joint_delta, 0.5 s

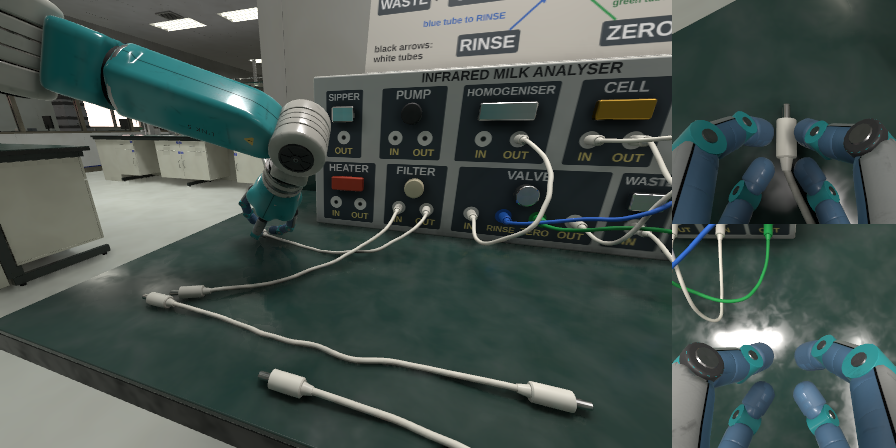R joints 80 102 -58 130 -95 70 9, 449 -368 229, 57 0 -82, -57 -71 -40, 22, tips 0 -18 123, 18 0 123, 0 18 123, -18 0 123. L joints 82 48 -88 94 -132 95 78, 573 308 28, 41 58 -71, 87 0 50, 22, tips 0 18 123, 18 0 123, 0 -18 123, -18 0 123. Torso joints 339. Base. Head 19 19. Camera 166 30 191, 89 31 -33, 32 -95 0

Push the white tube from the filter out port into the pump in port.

R500499500500500500500501t500500500i500500500m500500500r500500500 L490493496493491493505501t500500500i500500500m500499500r500500500
